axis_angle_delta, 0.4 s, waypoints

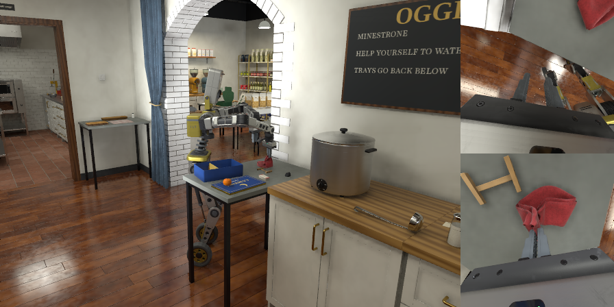R 518 -101 88, 3 11 -99, -65 75 6, 4. L 399 139 149, 0 0 -100, -59 -81 0, 30. Base. Camera 469 -2540 743, -10 96 -25, 99 10 0

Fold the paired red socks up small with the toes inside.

right position: -2.7 3.5 -2.1; rotation: -0.50 -0.48 -0.72 4.0; gripper: 0.5
left position: 0.0 0.0 0.0
base: 0.0 0.0 0.0
